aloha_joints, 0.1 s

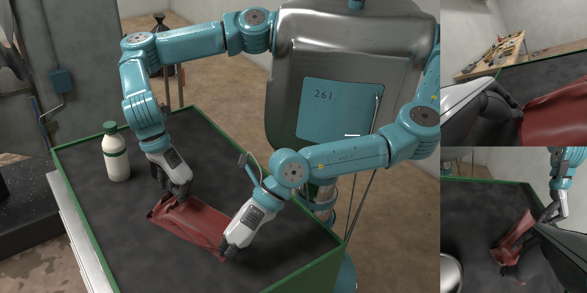R joints 68 71 -66 101 95 -75 -42, 427 -363 38, -11 -26 -96, 36 89 -28, 25, tips 15 19 125, 15 74 125, 6 44 74. L joints 81 -14 -90 52 52 -48 70, 544 -209 16, -8 -34 -94, -97 25 -1, 0, tips 17 -39 126, 19 -52 126, 7 -45 63. Torso joints 360. Camera 1059 -100 687, -78 -18 -61, -23 97 0
[1.407, -0.242, -1.575, 0.915, 0.907, -0.845, 1.219, 0.00, 0.017, -0.039, 0.126, 0.019, -0.052, 0.126, 0.007, -0.045, 0.063, 1.195, 1.244, -1.145, 1.769, 1.664, -1.309, -0.727, 0.26, 0.015, 0.019, 0.125, 0.015, 0.074, 0.125, 0.006, 0.044, 0.074, 0.360]

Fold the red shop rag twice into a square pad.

[1.404, -0.244, -1.577, 0.911, 0.905, -0.844, 1.219, 0.00, 0.016, -0.054, 0.121, 0.019, -0.038, 0.121, 0.007, -0.045, 0.063, 1.173, 1.245, -1.151, 1.767, 1.660, -1.282, -0.729, 0.25, 0.015, 0.019, 0.125, 0.015, 0.075, 0.125, 0.006, 0.043, 0.075, 0.360]
